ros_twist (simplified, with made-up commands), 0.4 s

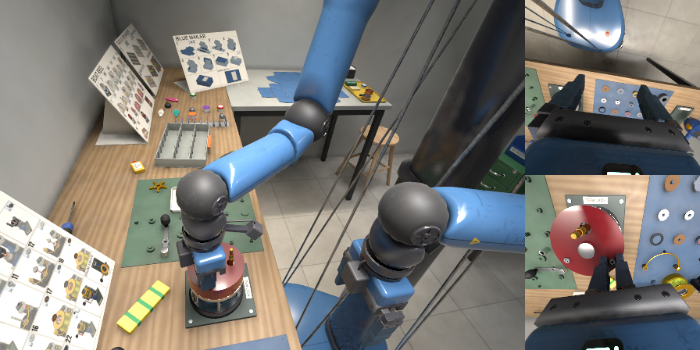R 403 73 131, 0 -1 -100, -19 98 -1, 16. L 159 202 192, 0 0 -100, 0 100 0, 94. Base. Camera 407 399 645, -22 -76 -61, -97 21 9

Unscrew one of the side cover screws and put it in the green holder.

right_twist: {linear: {x: 0.001, y: 0.000, z: -0.002}, angular: {x: 0.00, y: -0.01, z: -2.03}}
right_gripper: {position: 0.016}
left_twist: {linear: {x: 0.000, y: 0.000, z: 0.000}, angular: {x: 0.00, y: 0.00, z: 0.00}}
left_gripper: {position: 0.094}
cmd_vel: {linear: {x: 0.000, y: 0.000}, angular: {z: 0.000}}
